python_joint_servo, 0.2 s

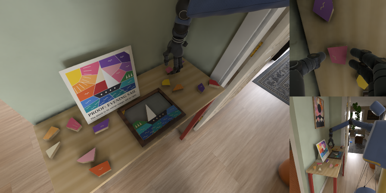R joints 105 20 -126 77 -63 20 -45, 920 -155 40, 0 0 -100, -97 -23 0, 57, tips 0 -40 177, 15 39 178, -15 39 178. Torso joints 682. Base. Camera 308 216 629, 57 -21 -80, -26 -96 7
arm.servo_j([1.836, 0.349, -2.202, 1.346, -1.092, 0.351, -0.793])
arm.gripper.move(0.057)
arm.move_thumb(0.000, -0.040, 0.177)
arm.move_index(0.015, 0.039, 0.178)
arm.move_middle(-0.015, 0.039, 0.178)
torso.move(0.682)
base.move(0.000, 0.000, 0.000)

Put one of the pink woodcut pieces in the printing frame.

arm.servo_j([1.825, 0.350, -2.203, 1.344, -1.085, 0.341, -0.792])
arm.move_thumb(0.000, -0.041, 0.177)
